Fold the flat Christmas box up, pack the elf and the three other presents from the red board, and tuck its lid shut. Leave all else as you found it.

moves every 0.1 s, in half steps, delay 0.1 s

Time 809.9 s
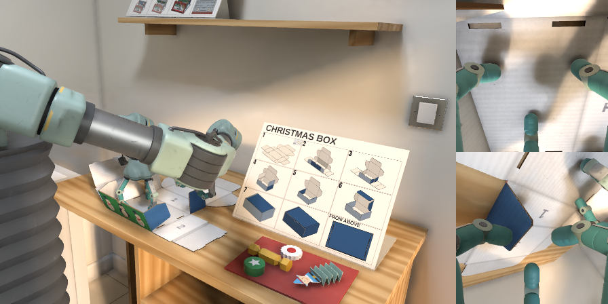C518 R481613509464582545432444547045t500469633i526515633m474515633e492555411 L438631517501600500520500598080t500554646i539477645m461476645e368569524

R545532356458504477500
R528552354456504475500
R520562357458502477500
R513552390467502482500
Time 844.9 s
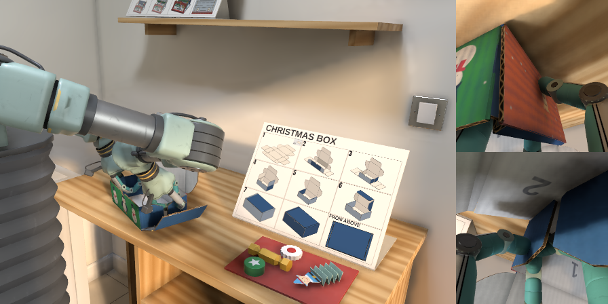C518 R468623498541581543429499570000t500490632i505505633m495505632e488555422 L428627533538590524436506577004t500515644i499496643m490495640e341560539

L502506496512498509500
L500506497510500507500t500472482
L499508496510500507500
L500510497510500507500
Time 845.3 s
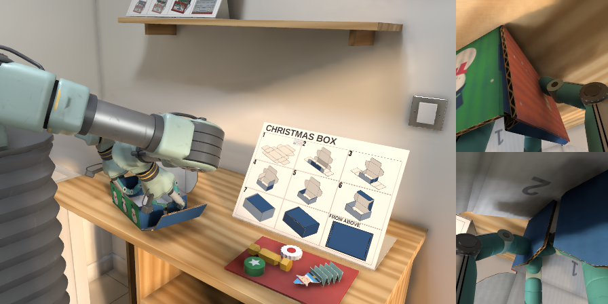C518 R468623499541581543429499570000t500490632i505505633m495505632e488555423 L428628533533589530436498577004t500516645i499497642m490495640e344560538

L500510497i473520469
hold
hold
L499504498500498503500t500478487i478516478m520510486
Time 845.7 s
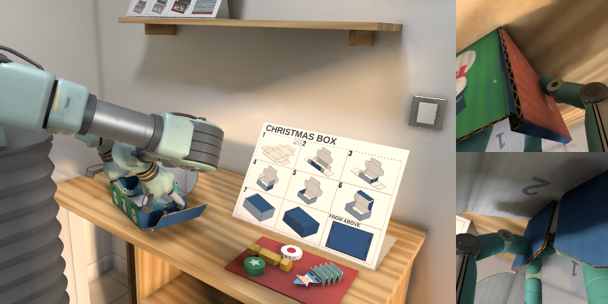C518 R468623498541581543429499570000t500490632i505505633m495505632e488555423 L428628533531589534437493577005t500516645i499497642m489496640e346561538

L499498498t500492496i492506494m507504496
Lt500501500i501500500m499500500
L500496497500498500500
L506480495497494492500t500501500i501499500m499499500
